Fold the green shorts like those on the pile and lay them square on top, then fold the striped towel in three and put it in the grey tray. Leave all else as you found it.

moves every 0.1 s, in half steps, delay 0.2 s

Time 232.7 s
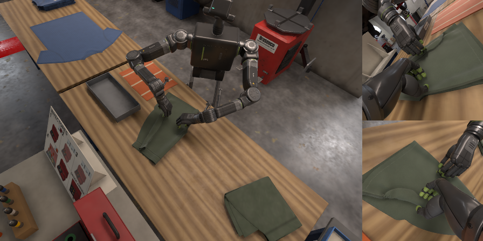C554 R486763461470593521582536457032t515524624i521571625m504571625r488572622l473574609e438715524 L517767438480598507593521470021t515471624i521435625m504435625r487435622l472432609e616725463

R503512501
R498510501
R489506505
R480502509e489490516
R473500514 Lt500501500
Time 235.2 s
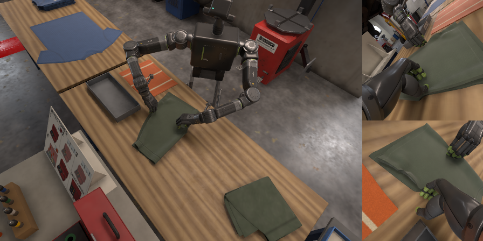C554 R462765472470593521582536457033t515523624i521571625m504571625r488571622l473574609e431710542 L517767437480598507593521470021t515471624i521435625m504435625r487435622l472432609e616726463

R516458482496504500500
R512468468492504501500 Lt499503501
R510472454487506501500
R505476441486506502500e510500467
R499478428486508502500e514498457
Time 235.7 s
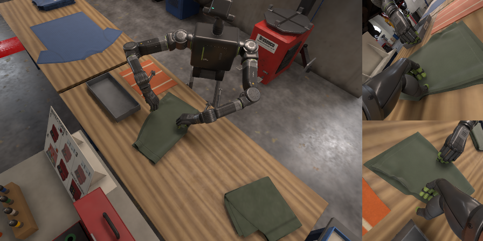C554 R465755464470594516581534452033t515523624i521571625m504571625r488571622l473574609e433709537 L517767437480598507593521470021t515471625i521435625m504435625r487435622l472432609e616726463

R496484417486508502500
R494488407483508501500
R494490407483506501500 Lt499503500
R494492407484508503500
R496494412484508503500
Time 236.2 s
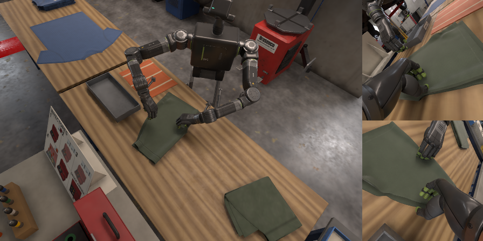C554 R463752442470595506577528443033t515523624i521571625m504571625r488571622l473574609e438710524 L517767437480598507593521470021t515471625i521435625m504435625r487435622l472432609e616726463

R499496418484508503500
R499500424485508505500
R500502426485510505500
R501506428486510504500e532498458
R499510428486510502500 Lt499504501
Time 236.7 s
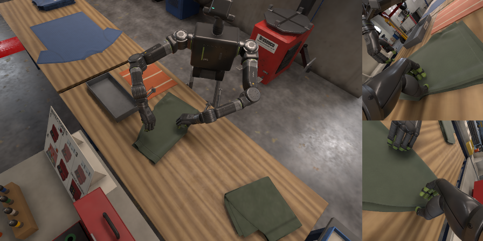C554 R462752420468595496571522433033t515523624i521571625m504571625r488571622l473574609e446712510 L517767437480598507593521470021t515471624i521435625m504435625r487435622l472432609e616726463

R499512433486508504500
R499514437486508504500
R500514441486508504500
R499516448488506503500
R501510469
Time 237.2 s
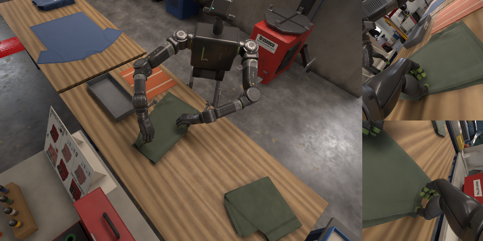C554 R461755402465593489565516426033t515523624i521571625m504571625r488571622l473574609e455712500 L517767437480598507593521470021t515471624i521435625m504435625r487435622l472432609e616726463

R502502490496502502500
hold
hold
R496492521501508497500t500499500i500501500m500502500r500501500l500501500 L503482501
R493484543499516494500t500498500i500502500m500503500r500503500l500502500 L503462501t499505500i500499500m500499500r500499500l500499500
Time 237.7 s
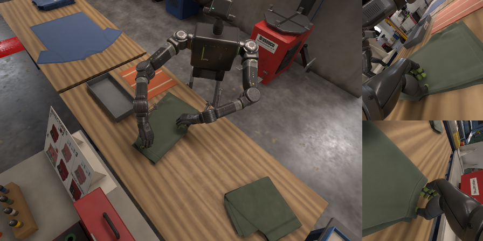C554 R461757398464592487564514424033t515523624i521571625m504571625r488571622l473574609e457713498 L517767438480598507593521470021t515471625i521435625m504435625r487435622l472432609e616726463

R490480557499522492500 L501458502500496500500t500503500
R494482560500524491500t500497500i500502500m500502500r500503500l500502500 L501470502500490500500i500498500m500497500r500497500l500498500
R494484562502524490500i500502500m500502500l500502500e458494549 L504482498501482497500i500497500r500497500l500498500
R497484563502526490500t500497500i500502500m500502500r500502500l500502500 L504490494500478496500i500497500m500497500r500497500l500497500
R496486565500526491500t500497500i500502500m500502500r500502500l500503500 L501494493500474496500t501502500i500496500m500496500r500496500l500496500
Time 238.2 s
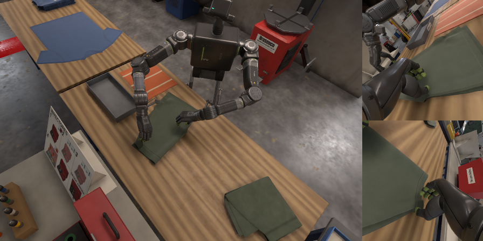C554 R459753411469595493550510414039t515520624i521574625m504574625r488575622l473576609e446713510 L517760437481598506595520476028t514475625i521433625m504433625r487432622l472430609e618722461

R496488565500528489500i500502500m500502500r500502500 L499494492500474496500t501501500i500498500m500498500r500498500l500498500
R498490564501528488500t500497500i500503500m500503500r500502500l500503500 L498494490500474496500t500504500i500496500m500495500r500495500l500495500e505480496
R501490563501530488500r500502500 L498494486500472496500t500502500i500499500m500499500r500499500l500498500e502478495
R506492558501530488500t500497500i500503500m500503500r500503500l500503500 L497494484500472496500t500506500i500494500m500494500r500494500l500494500e498480495
R507496556501530488500 L498496481502472495500t500502500i500499500m500499500r500499500l500499500e496482495
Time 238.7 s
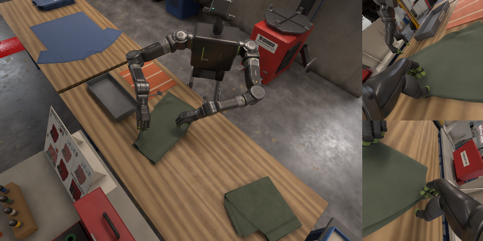C554 R458751427477597500527506404047t515516624i521578625m504578625r487578622l473580609e438712524 L517759434484599502599516499035t515478625i521428625m504428625r487427622l472425609e620718460

R513496553500530489500t500497500i500503500m500503500r500503500l500503500 L497494479500470496500t500506500i500493500m500494500r500494500l501494500
R515496554499532492500 L497496479500470496500t500501500i500499500m500499500r500499500l501499500
R521500558499532492500t500497500i500503500m500503500r500503500l500503500 L497496484500472496500t500506500i500494500m500494500r500494500l500494500
R524502559497532493500 L498496486500472496500t500501500i500499500m500499500r500499500l500499500
R526506559495530493500t501497500i500503500m500503500r500503500l500503500 L499496487500472496500t500507500i500494500m500494500r500494500l500496500
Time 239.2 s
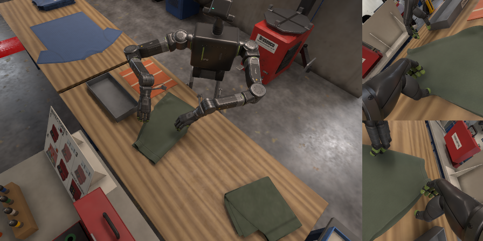C554 R462750442486599504500504400054t514513624i521581625m504581625r487581622l472584609e433711536 L516759428489599500596511525045t515483625i521423625m504423625r487422622l473420609e619713459

R527508556495530493500 L498496490499472494500t500501500i500499500m500499500r500499500l500499500
R526512554497530493500t500497500i500503500m500503500r500503500 L499498492499472494500t500507500i500494500m500494500r500494500l500494500
R524514550497530493500l500501500 L499498494500472496500t500502500i500498500m500498500r500498500l500498500
R521516539495528493500t500497500i500503500m500503500r500503500l500502500 L501500497501474497500t500507500i500493500m500493500r500493500l501496500
R520518531495526493500l500502500 L502502499501476497500
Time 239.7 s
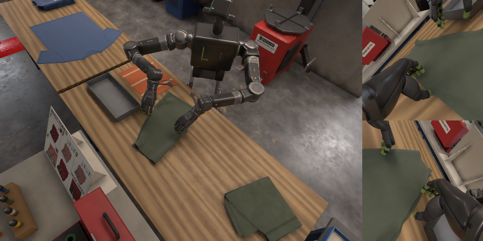C554 R468753456493600502473500404061t515509624i521585626m504585625r487585622l472587609e431710544 L515759426494600498587507549058t515490625i521417626m504417625r487416622l472414609e616711459

R513518520498524495500t500497500i500503500m500502500r500503500l500502500 L502508499501476497500e485494500
R510520513498524495500 L502512499501478497500
R505528507497524497500i500501500m500501500 L500512500501480497500
R504534505498522501500 L501512502501482497500l500499500
R503524501 L501506502501488497500
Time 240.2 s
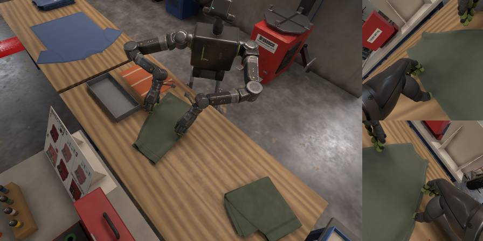C554 R471759460498600499452498412067t515506624i521588626m504588625r487589622l472590609e432713544 L515761425496600498575504566067t515494625i521412626m504412625r487411622l473412609e612710459

R503508501500504500500
Ll499498500
hold
hold
hold
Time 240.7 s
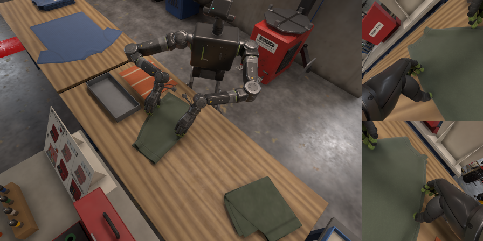C554 R471763460498600499447498415068t515506624i521588626m504588625r487589622l472590609e432715543 L515762425498600499572503570068t515494625i521412626m504412625r487411622l472410609e611711459

R504510500500498500500 L499508503501496502500
R508520499500496500500 L498518505500494500500
R507526497500494500500 L497526508500494500500
R505524498e501502497 L497526508500494500500
R504518500500498500500 L498520505t500497500i500502500m500501500r500504500l500503500
R504510500 L501512502500498500500t501491500i500505500m500503500r500506500l500504500
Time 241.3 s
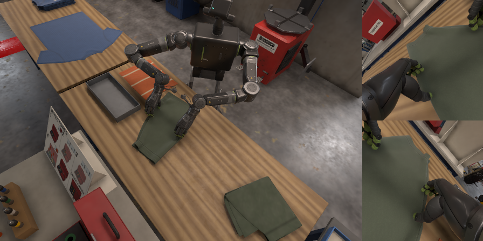C554 R472767460498600499450498414068t515506624i521588626m504588625r487589622l472590609e433716543 L514766426498600499569503572068t515494625i521412626m504412625r487411622l472411609e610714460

R503508501 L503510501t501484499i500508500m500505500l500503500
R500510500t501503500i500498500m500497500r500497500l500498500 L503512501t502480499i500510500m500506500r500504500l499501499
R500510500t501507500i500497500m500498500r500494500l500495500 Lt502472496i500515499m500510499r500505500l499501498
Rt502521499i500491500m500495500l500495500 Lt502480497m500510499r500507500l499504498
Rt503536495i499483499m500491499r500495500l500496500 Lt501489498m500510499r500510500l500507498
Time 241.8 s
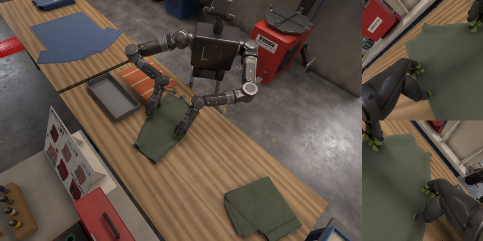C554 R472769459498600499450498413067t514505624i521587625m504587625r487587622l472588609e433716542 L514768426498600499568502573051t515484624i521420626m504416625r487417622l473419611e609714460

R501508502499500503500t504544489i499478497m500488498r500497500l500497500 Li500506499m500507500r500509500l499505499
Rt504537488i499478496m500486498r500493500l500494500 L505510502500500500500t500504501i500502500m500503500r500504500l500503500
Rt502519493i500483497m500489499r500491500l500493500 Lt499509502i500498501m500500501r500499500l500499500
R503506503t500500501i500493499m500495500r500494500 Lt499512502i500494501m500497501r500495500l500496500
Rt498484507i500500501m500501501 Lt499510502i500496501m500500501r500498499l500498500
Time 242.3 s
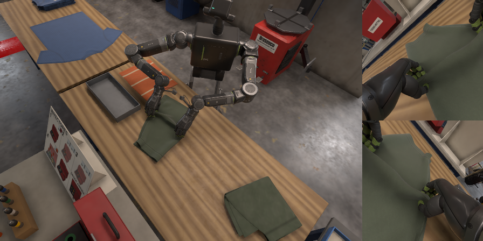C554 R472769459497600498450497413008t518547615i520569624m504572623r487579622l472580609e433717542 L513768426497600498568504573028t516471622i521429625m504426625r487428622l472425609e609715460

Rt497474508i500505502m500504502 L505512502t499510502
Ri501503502m500501502r500497500l500497500 L505512502t500504501i500501500m500503500r500504500l500502500
R503506503500500500500t498481504 Lt500498501i500502500m500501500r500506500l500506500
Rt499491502i501499500 L505512502500500500500t501487498i500508499m500504499r500506500l500506500
Rt500499501i500498500r500493500l500494500 Lt503474492i500515497m500508498
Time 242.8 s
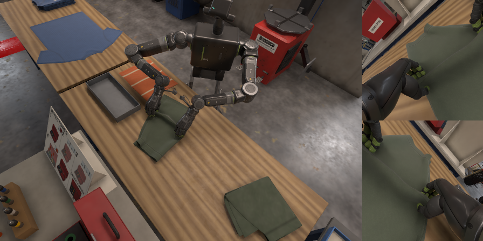C554 R472769459497600498450497414027t515529623i521570625m504572625r487573622l472575609e433717542 L513768426497600498568504573035t515476624i521427625m504425625r487426622l472424609e609715460

R502510504t501510498i500493498m500497499l500493500 Lt505463484i499521493m500512496r500503500l500503500
Rt502523493i499486496m500493498 Lt504469486i499519494m500512497r500504500l500504500
Rt504535485i499480493m500489496 Lt502479490i499517494m500509498r500504500l500505500
R501508502501500502500t504530486i499482494m500491497r500498500l500498500 Li500518495r500504500
Ri499483495m500492498r500497500l500497500 Lt502480490i500519494m501507498r500504500l500504500
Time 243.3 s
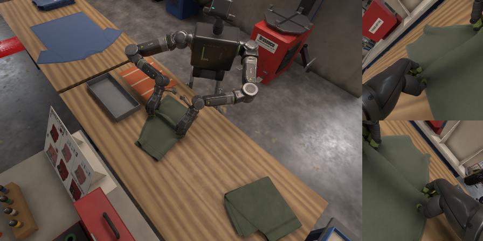C554 R472769459497600498450496413011t516539621i521563624m504567624r487566622l472567609e433717543 L513769426496600497568505573005t517455618i520435624m504435623r487433621l472431609e609715460

Rr500497500l500497500 Li500520494m501508498r500504500
Rt503523488i500481494m501492498r500497500l501497500 L504510500500500500500t502479489i499521493m501509498r500504500l500503500
Rt503524487i500480493m501491497r500497500l501497500 Lt502478489
R501508502500500500500t504525487r500497500l500497500 L505512502t502477488i498521492m500509497r500503500l501502500
Ri499479493m500491497r500497500l500497500 Li499522492m500510497l501502500
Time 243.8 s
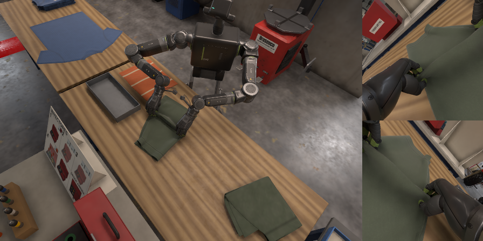C554 R472769459496600497450495413005t516543620i521562624m504563624r487562622l472564609e433717543 L513768426495600496568506573004t518455619i522436625m505436624r487438622l472437609e610715460

Rt503526486i499479492m500491497 Lt502477487r500503500l500502500
Rr500498500 L506512499501498497500
Rt503527485i499478491m501490496r500498500l500499500 Lt501476487i498523492m500510496l500501500
Rl500499500 L505512502t501476487l500501500
hold
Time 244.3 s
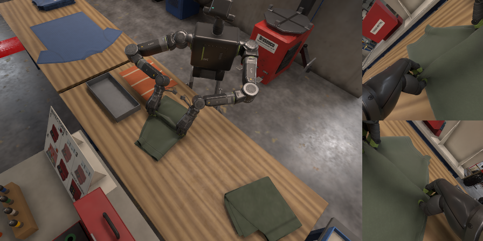C554 R472769459496600496450494413004t517543621i521562625m504562624r487559622l473560609e433717543 L513768426495600496568506573004t519455620i522436625m505437625r487441622l472439609e610715460

Rl500499500 Lt502475486i499524491m500511496r500502500l500501500
Ri496479492 Li499524491
hold
Rt502528485 Ll500501500
R503508501r500499500 L505510502t501474486r501502499
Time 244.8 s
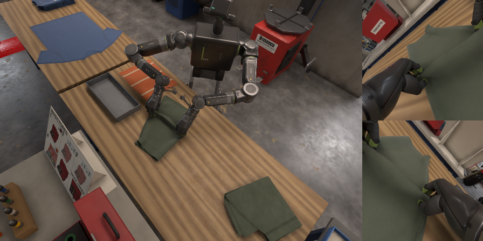C554 R472769459496600496450494414004t518543621i524561625m505562624r487558622l472559609e433717543 L513768426495600496568506573003t519455620i523436626m504437625r487442622l472441609e610715460

R503496503i496478491m500490496 L504500500
R503480503r500498500l500499500 L506484499
R503464501501502502500t502529484m500489496 L506468499t501474485i497525490m501512495r500502500l500501500e503476497
R503452501 L505452502e502470495
R504448505i499476490 L503446503498498501500e502470495
R504448505r500499499l500499500 L503448503t502473485e502474495
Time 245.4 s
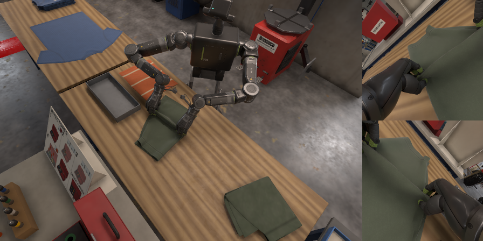C554 R472764459496600496450495414003t517543621i520562626m505561624r487556622l472558609e433715542 L514764426496600497568505573003t518455621i521436626m504439625r488443622l472442609e611711459

R501448502 L504446500e503474497
R498450501498502501500i504476491 L505448498498500501500i501525490e503474497
R499450503 L505448498i501526490r500502499l500501500
R499452503m500490496r500499500 L505450498498498501500t502473484
R501454502t502529483i499475490 L504452498
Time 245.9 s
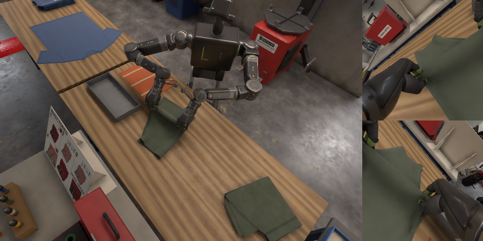C554 R472752459495600496449494414003t518544621i519562626m505560625r487556621l472557609e432712541 L514751426495600495567507574002t518455621i519436626m504439625r487443622l472442609e612705458

R501458502t501530483l500499500 L503460501m501511496r500501500
R503472501r500499500 L501476502
Rt499531482m501489495r500498500
Rt499532482l500499500 Lr500502500
L503498501t502472483i501527489l500501500
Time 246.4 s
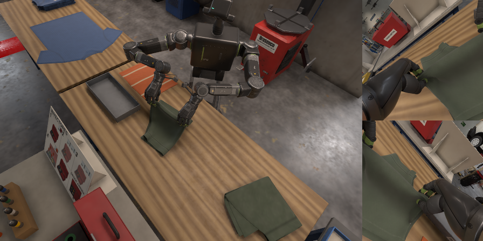C554 R472743459495600496449494414003t521542622i529560626m504560625r487555622l472556609e432710540 L514742426495600495567507574002t519455621i519436626m505440625r487444622l472443609e611701458

hold
hold
hold
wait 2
R498472501498502501500 L503472503499504503500t502471483
R495444498496502502500 L506446504499508503500
